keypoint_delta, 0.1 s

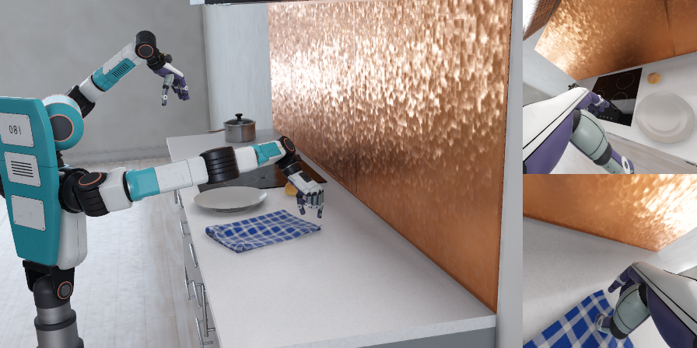R 126 646 1917, -4 100 2, 82 4 -57, 24, tips 15 18 122, 15 77 123, 6 36 87, -8 32 78, -18 32 70. L -310 301 2175, 0 100 0, -56 0 -83, 93, tips 15 10 122, 21 -103 119, 4 -105 123, -13 -106 119, -28 -102 98. Camera 1615, -1 26 97, 100 5 0

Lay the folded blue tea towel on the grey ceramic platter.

R491493505476494513485503512t500500500i500501500m500500500r500500500l500500500 L500500500
